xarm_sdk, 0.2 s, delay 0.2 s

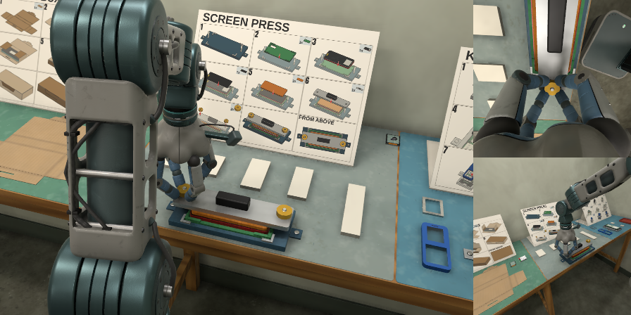R 541 178 59, 0 0 -100, -90 43 0, 22, tips 0 -20 157, 20 0 156, 0 21 156, -21 0 157. Camera 21 -275 647, 67 43 -60, 55 -83 2
arm.set_servo_cartesian([540.7, 178.1, 58.7, -179.9, 0.1, -115.3])
arm.set_gripper_position(118)
arm.move_thumb(0.0, -19.8, 156.6)
arm.move_index(20.3, 0.0, 156.5)
arm.move_middle(0.0, 21.4, 156.3)
arm.move_ring(-20.8, 0.0, 156.7)

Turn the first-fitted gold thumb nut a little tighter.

arm.set_servo_cartesian([540.1, 177.8, 58.9, -179.9, 0.2, -147.9])
arm.set_gripper_position(38)
arm.move_thumb(0.0, -9.2, 151.6)
arm.move_index(4.7, 0.0, 148.4)
arm.move_middle(0.0, 5.7, 148.3)
arm.move_ring(-3.7, 0.0, 148.3)
